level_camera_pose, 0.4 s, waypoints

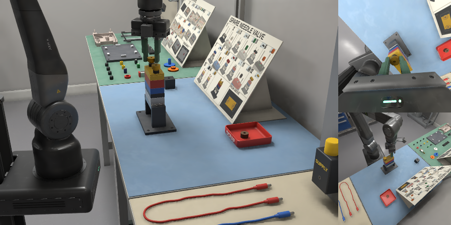R -61 388 1280, 0 100 0, 96 0 -28, 26. Base. Camera 598, -1 41 91, 100 1 0
R485597570500600500596500472026 B500500500

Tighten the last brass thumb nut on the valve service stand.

R485597570500600500596500472041
